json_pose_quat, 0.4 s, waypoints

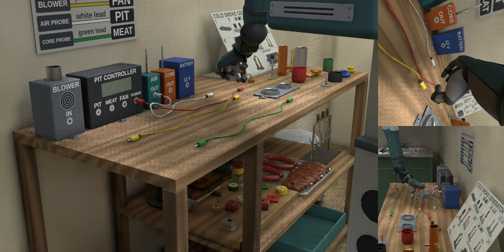R 641 -170 866, 21 -50 -84, 94 33 4, 14, tips 17 26 106, 17 68 108, 7 43 74. Base. Camera -511 832 1192, 78 -55 -30, -58 -81 -2
{"arm": {"position": [0.641, -0.170, 0.866], "rotation": [0.239, 0.558, 0.781, -0.148], "gripper": 0.014, "thumb": [0.017, 0.026, 0.106], "index": [0.017, 0.068, 0.108], "middle": [0.007, 0.043, 0.074]}, "base": [0.000, 0.000, 0.000]}

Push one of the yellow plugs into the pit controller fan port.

{"arm": {"position": [0.641, -0.183, 0.822], "rotation": [0.242, 0.566, 0.773, -0.152]}}
